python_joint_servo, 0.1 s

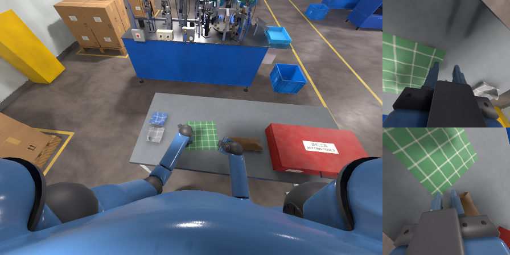R joints 2 -14 109 9 -63 -70, 469 -199 881, 54 12 -84, 78 -43 44, 24. L joints -27 9 86 -7 -95 -142, 468 50 857, 7 10 -99, -21 97 8, 36. Torso joints 771. Base. Head 0 58. Camera 100 0 1682, 53 0 -85, 0 -100 0
right.servo_j([0.035, -0.242, 1.909, 0.152, -1.103, -1.217])
right.gripper.move(0.024)
left.servo_j([-0.466, 0.166, 1.508, -0.121, -1.652, -2.473])
left.gripper.move(0.036)
torso.move(0.771)
base.move(0.000, 0.000, 0.000)
head.move(-0.001, 1.013)

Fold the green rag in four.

right.servo_j([0.013, -0.199, 1.913, 0.115, -1.192, -1.028])
right.gripper.move(0.027)
left.servo_j([-0.448, 0.185, 1.491, -0.098, -1.651, -2.410])
